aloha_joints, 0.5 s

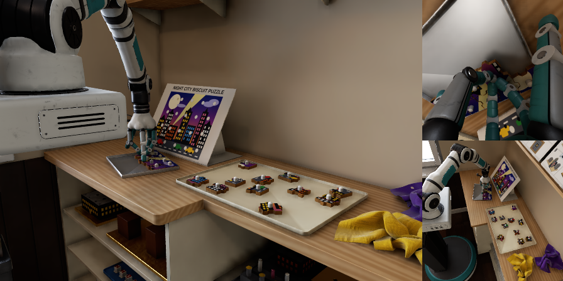R joints -49 63 73 0 44 57, 484 482 34, 0 -1 -100, 99 -15 0, 6, tips 0 -11 146, 100 -32 140, 7 10 146, -6 8 146, -94 -30 144. Torso joints 776. Base. Camera -81 -649 371, 60 77 -23, 79 -62 0
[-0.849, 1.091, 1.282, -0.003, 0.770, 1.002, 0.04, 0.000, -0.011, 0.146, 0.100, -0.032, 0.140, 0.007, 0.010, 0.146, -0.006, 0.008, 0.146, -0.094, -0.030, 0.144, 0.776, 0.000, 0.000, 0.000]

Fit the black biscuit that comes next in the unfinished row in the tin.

[-0.847, 1.100, 1.281, -0.003, 0.761, 1.000, 0.00, 0.000, -0.002, 0.140, 0.100, -0.032, 0.141, 0.002, 0.002, 0.141, -0.001, 0.002, 0.141, -0.094, -0.030, 0.143, 0.776, 0.000, 0.000, 0.000]
